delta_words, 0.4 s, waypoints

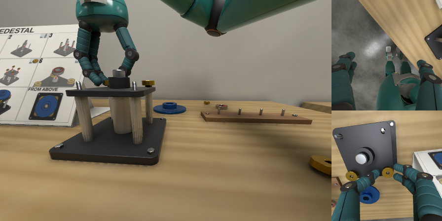R -113 -7 237, 0 100 0, -99 0 14, 28, tips 0 -23 146, 12 22 146, -12 21 146. L -264 -77 -13, 0 100 0, 76 0 65, 126, tips 0 75 145, 12 -74 147, -12 -74 147. Base. Camera 102, 0 26 97, 100 0 0

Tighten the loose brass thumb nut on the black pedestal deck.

R right 0 tipaway 0 close 9t500505500i500496500m500496500 L right 0 B500500500
